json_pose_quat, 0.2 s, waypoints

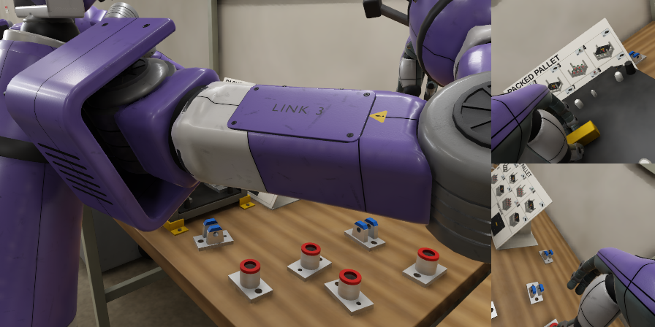R 403 -372 305, 0 0 -100, 96 29 0, 47, tips 15 16 125, 24 78 126, 7 78 126, -10 41 66. L 450 183 244, 2 -2 -100, -96 26 -3, 11, tips 15 -35 124, 23 -61 125, 6 -61 125, -10 -43 55. Base. Camera -201 -508 451, 76 55 -36, 59 -81 0
{"right": {"position": [0.403, -0.372, 0.305], "rotation": [0.002, -0.596, -0.803, 0.002], "gripper": 0.047, "thumb": [0.015, 0.016, 0.125], "index": [0.024, 0.078, 0.126], "middle": [0.007, 0.078, 0.126], "ring": [-0.010, 0.041, 0.066]}, "left": {"position": [0.450, 0.183, 0.244], "rotation": [0.004, -0.608, 0.794, -0.013], "gripper": 0.011, "thumb": [0.015, -0.035, 0.124], "index": [0.023, -0.061, 0.125], "middle": [0.006, -0.061, 0.125], "ring": [-0.010, -0.043, 0.055]}, "base": [0.000, 0.000, 0.000]}

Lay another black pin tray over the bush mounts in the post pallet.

{"right": {"position": [0.403, -0.372, 0.306], "thumb": [0.015, 0.015, 0.125]}, "left": {"position": [0.450, 0.183, 0.232], "rotation": [0.006, -0.607, 0.794, -0.015], "gripper": 0.000, "thumb": [0.017, -0.052, 0.118], "index": [0.022, -0.053, 0.122], "middle": [0.005, -0.053, 0.121]}}
